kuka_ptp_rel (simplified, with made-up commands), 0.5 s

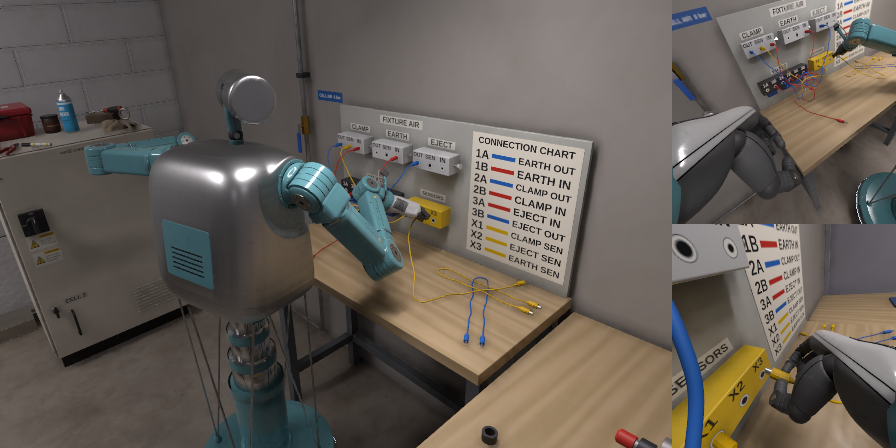R joints 34 22 -34 110 -24 -109 135, 552 -287 159, 76 -6 -65, -14 -99 -7, 3, tips 18 34 106, 18 58 109, 6 45 63. L joints 95 111 -92 127 120 -54 -12, 311 353 230, -18 -38 -91, -91 42 0, 8, tips 18 -30 107, 18 -63 108, 6 -43 74. Torso joints 317. Base. Camera -753 -905 790, 73 54 -41, 57 -82 -6

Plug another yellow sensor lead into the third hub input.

R: PTP_REL {A1 3.51, A2 -3.48, A3 3.35, A4 -9.55, A5 4.47, A6 -5.20, A7 -4.23}
R: GRIP(0.0)
L: GRIP(8.1)
